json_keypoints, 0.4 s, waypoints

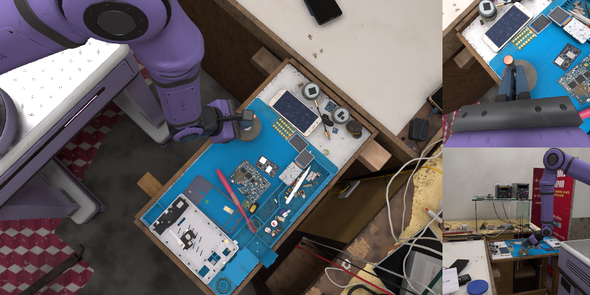R 635 359 70, 44 62 -65, 81 -58 0, 5. Camera 737 156 933, -12 13 -98, 73 68 1
{"arm": {"points": [582.0, 285.1, 148.4, 624.5, 366.4, 70.0, 645.1, 351.7, 69.9]}}

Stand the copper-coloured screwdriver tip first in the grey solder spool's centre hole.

{"arm": {"points": [582.3, 285.0, 148.1, 619.1, 370.5, 69.8, 651.1, 347.5, 69.7]}}
